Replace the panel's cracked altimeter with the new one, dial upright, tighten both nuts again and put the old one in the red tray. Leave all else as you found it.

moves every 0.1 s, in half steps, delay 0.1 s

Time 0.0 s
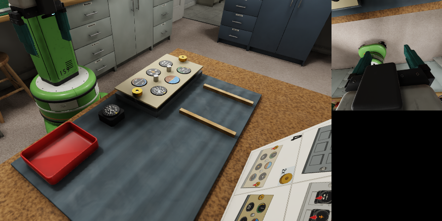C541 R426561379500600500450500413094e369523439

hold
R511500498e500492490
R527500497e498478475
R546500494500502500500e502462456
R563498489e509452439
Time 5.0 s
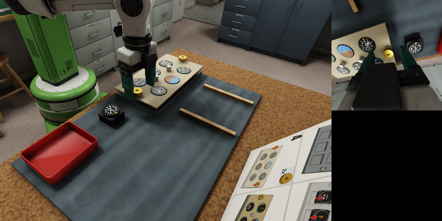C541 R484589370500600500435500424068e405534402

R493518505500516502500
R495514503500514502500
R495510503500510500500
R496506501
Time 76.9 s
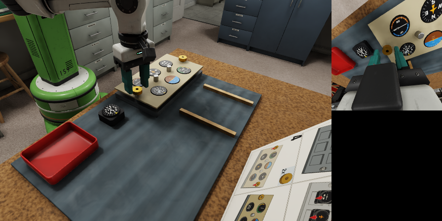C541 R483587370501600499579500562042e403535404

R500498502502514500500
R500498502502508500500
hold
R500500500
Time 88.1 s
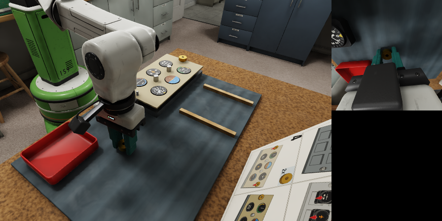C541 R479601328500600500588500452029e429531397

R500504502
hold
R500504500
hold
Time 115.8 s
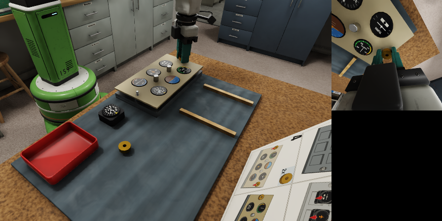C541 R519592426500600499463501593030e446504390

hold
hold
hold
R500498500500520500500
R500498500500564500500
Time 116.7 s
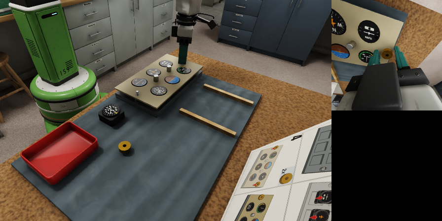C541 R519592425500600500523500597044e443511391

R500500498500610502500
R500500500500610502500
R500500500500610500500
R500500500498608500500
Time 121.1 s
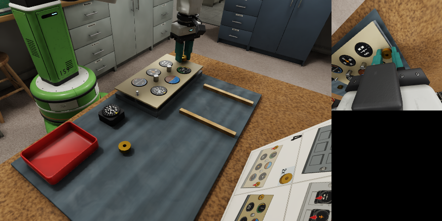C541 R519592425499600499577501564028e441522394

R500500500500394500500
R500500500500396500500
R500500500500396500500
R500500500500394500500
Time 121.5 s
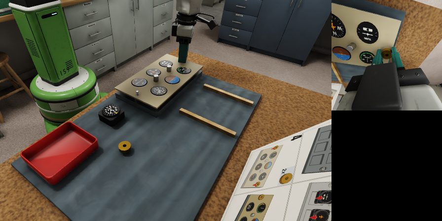C541 R519592425500600499510501600028e443513392

R500500500500416500500
R500500500500460500500
R500500500500490500500
hold
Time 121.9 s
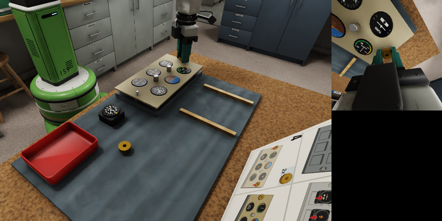C541 R519592426500600499463501593028e445507391

hold
R500496500
hold
hold
R500500500500500500516
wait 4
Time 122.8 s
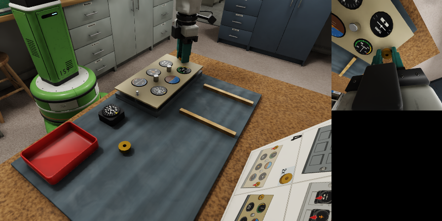C541 R519592426500600499463501593034e445507391

hold
hold
hold
R500498500500524500500
R500498500500568500500
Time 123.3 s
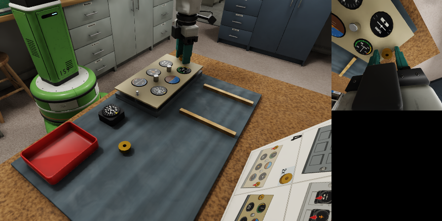C541 R519592426500600499465501594044e445507391

R498500500500598500500
R498500502500608500500
R500500500500610500500
R500500500500610502500
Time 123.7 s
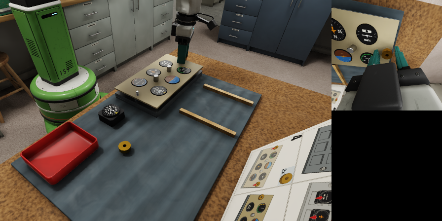C541 R519592425500600499534501594044e442515392

R500500500500610502500
R500500500500610500500
R500500500498610500500
R500500500500610502500
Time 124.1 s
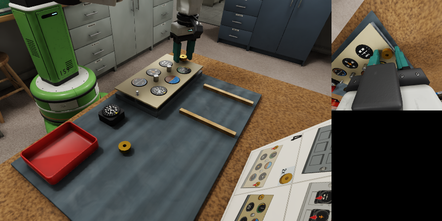C541 R519592425499600500592501539044e440525395

R500500500500610502500
R500498500500608500500
R500498502500608500500
R500500500500610502500
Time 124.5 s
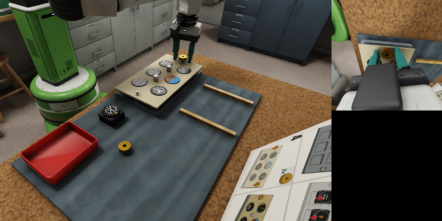C541 R519592425499600501592501460044e437536400

R500502500500610502500
R500500500500600502500
R500500500498560500500
R502500502498520500500
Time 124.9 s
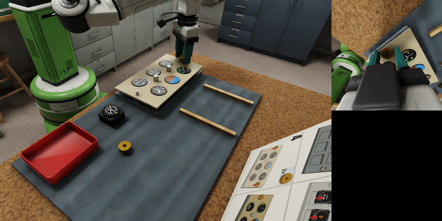C541 R519592425499600502540502408044e436547407

hold
R500498500
hold
hold
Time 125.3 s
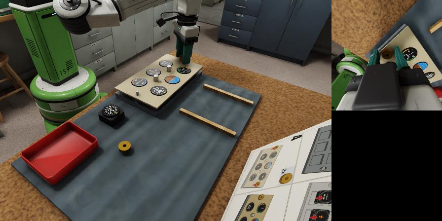C541 R519592425500600501537501407044e436548408

R500500500500500500492
hold
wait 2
R500500502500500500492
hold
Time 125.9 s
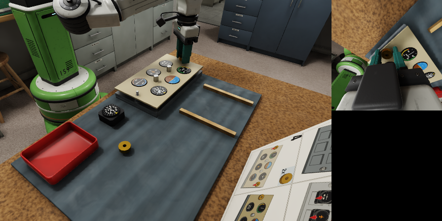C541 R519592425499600501537501407036e436548408

R500500500500500500492
hold
hold
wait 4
R500498502500490500500
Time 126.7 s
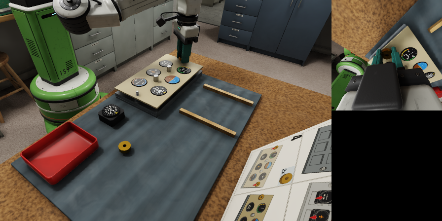C541 R519592425500600501537501407028e436548408

R500498502500452500500
R500498502502414500500
R498498500502398500500
R498498500500394500500
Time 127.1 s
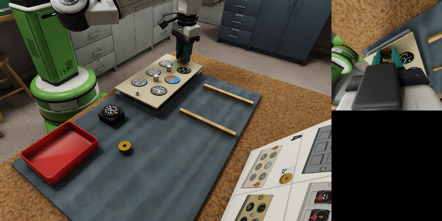C541 R519592425499600501565501424028e437544405

R498498500500394500500
R500498502500394500500
R500498502500394500500
R500498502500394500500
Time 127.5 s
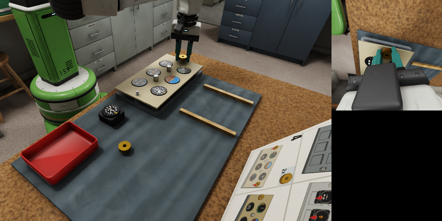C541 R519592425499600500600501492028e438534399

R500498500500394500500
R500498500500394500500
R500498500500394500500
R500498500500396500500
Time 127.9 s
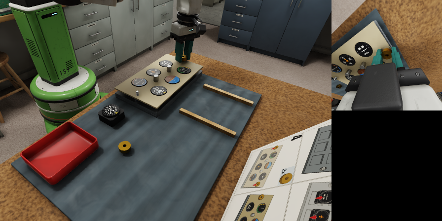C541 R519592425499600499576501565028e440524394

R500498500500396500500
R500498500500394500500
R500498500500394500500
R500498500500404500500
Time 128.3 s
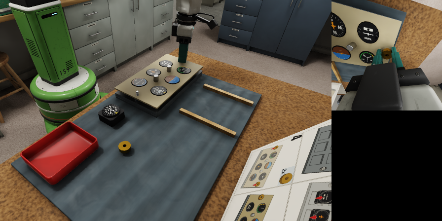C541 R519592425500600499508501600028e443515392

R500500500500442500500
R500500500500480500500
hold
hold
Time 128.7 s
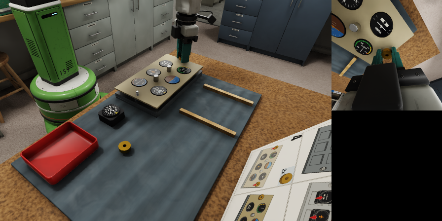C541 R519592426500600499463501593028e444510391

R500496500
hold
hold
R500500500500500500515
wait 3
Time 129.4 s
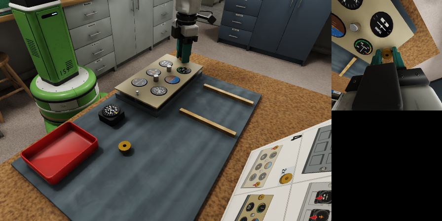C541 R519592426500600499463501593037e444510391

hold
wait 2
R500498500502500500500
R500498502
R500498502502500500500
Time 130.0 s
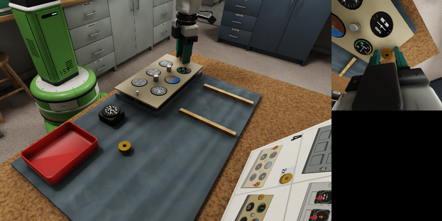C541 R519592426500600499463501593043e444510391

R498500502502500500500
hold
R500500500
hold
R500500500500508500500
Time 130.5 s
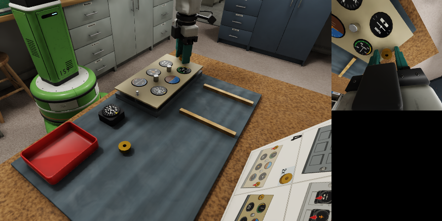C541 R519592426500600500463500593043e444510391

R500500500500544500500
R500498500500586500500
R500498500500606500500
R500500500500610500500
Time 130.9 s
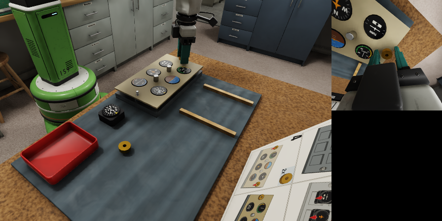C541 R519592426500600501495499600043e442514392

R500500500500610500500
R498500500500610502500
R500500500500610502500
R500500500500610502500
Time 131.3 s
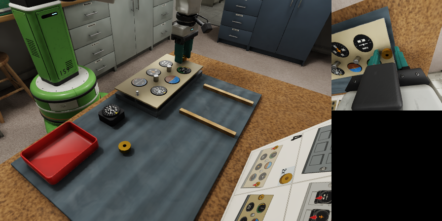C541 R519592425500600501569499572043e439524394

R500500500498608500500
R500500500498608500500
R500500500500610500500
R500500500500610502500
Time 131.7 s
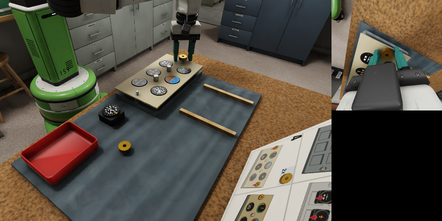C541 R519592425500600500600500500043e437534399

R500500500500610502500
R502500500500610500500
R500500500500608500500
R500500500500580502500
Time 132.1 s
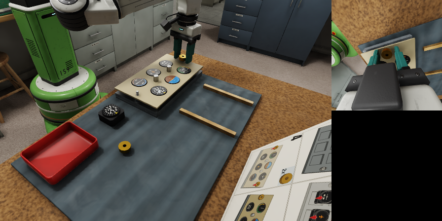C541 R519592425500600500568500427043e436546406

R500500502500538502500
hold
hold
R500498500
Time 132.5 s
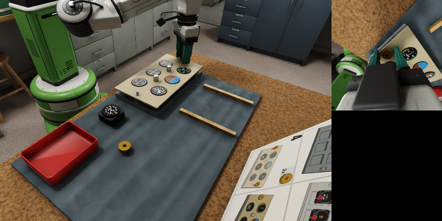C541 R519592425499600500537501407043e437551410

hold
hold
R500500500500500500492
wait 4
R500498500500500500492
hold
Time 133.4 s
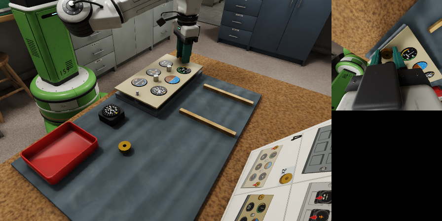C541 R519592425499600500537501407035e437551410

R500500500500500500492
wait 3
R500500500500500500492
hold
hold
R500500500500490498500
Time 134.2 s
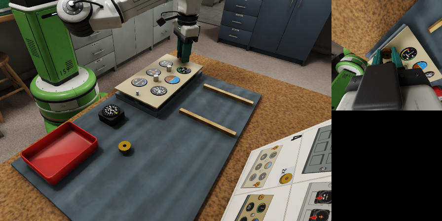C541 R519592425499600500537501407028e437551410

R500500500500452498500
R500500502500414500500
R500500502500398500500
R500500502500394498500
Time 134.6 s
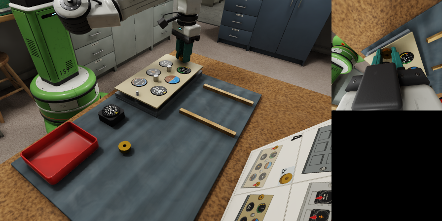C541 R519592425499600500565501424028e437547407

R498500500500394498500
R498500500500394500500
R500500500500394500500
R500498500500394498500
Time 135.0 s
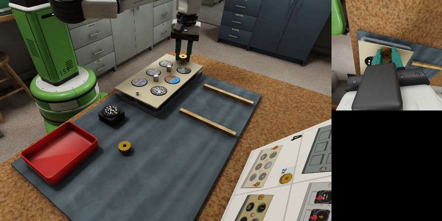C541 R519592425500600500600500493028e437536400

R500498500500394498500
R500498500500396500500
R500498500500396498500
R500498500500394498500
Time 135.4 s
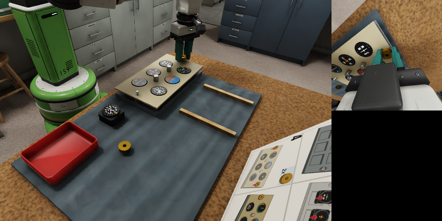C541 R519592425500600500576500565028e439526395

R500498500500394500500
R500498500500394500500
R500498500500394498500
R500498500500404498500
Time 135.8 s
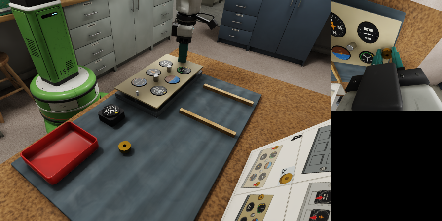C541 R519592425500600500508500600028e441517392

R500498500500442500500
hold
hold
R500498500500500500500
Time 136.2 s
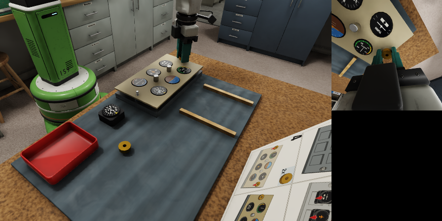C541 R519592426500600500463500593028e443512391

R500496500
hold
hold
R500500500500500500516
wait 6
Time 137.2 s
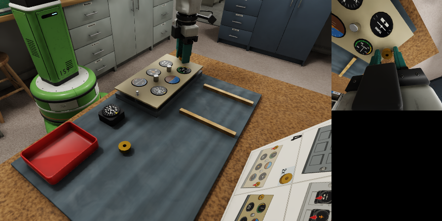C541 R519592426500600500463500593042e443512391

hold
hold
R500498500500524500500
R500498502500568500500
R500500500500598500500
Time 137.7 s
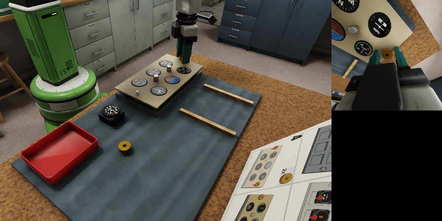C541 R519592426500600500476500597044e443513391

R500500500500608500500
R500500500500610500500
R500500500500610502500
R500500500500610502500
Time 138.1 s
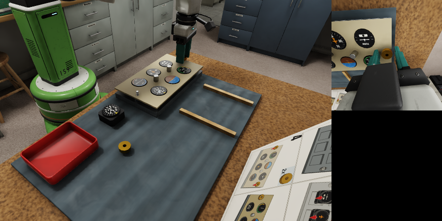C541 R519592425500600500553499585044e440522394

R498500500500610500500
R498500500498610500500
R500500500500610502500
R502500500500608502500
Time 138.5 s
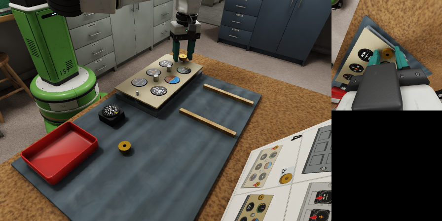C541 R519592425500600500598500519044e437533398

R500500500500608502500
R500500500498610500500
R500500500498610500500
R500500502500610500500
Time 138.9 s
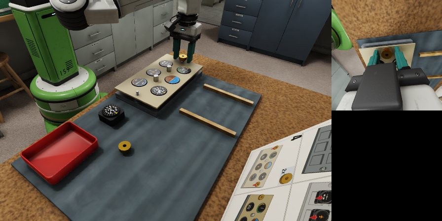C541 R519592425500600500581500442044e436544405

R500500502500600500500
R500500500500560502500
hold
R502500500500502500500
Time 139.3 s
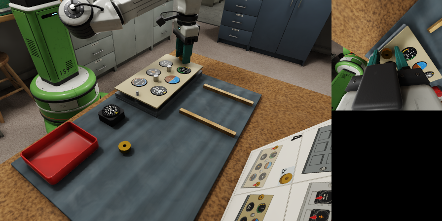C541 R519592425499600500537501407044e437554412

hold
hold
R500498500500500500492
hold
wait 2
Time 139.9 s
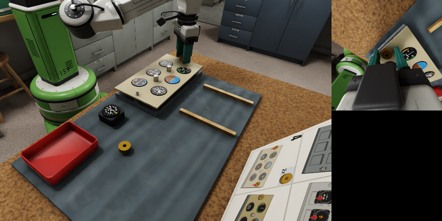C541 R519592425499600500537501407039e437554412

R498500500500498500492
hold
R500500500500500500492
hold
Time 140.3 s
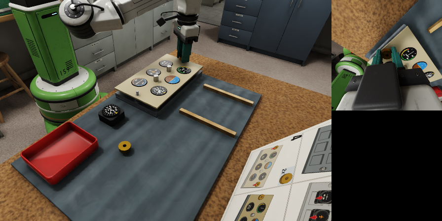C541 R519592425499600501537501407029e437554412

hold
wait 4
R500500500500490500500
R500500500500452500500
R500500500500414500500
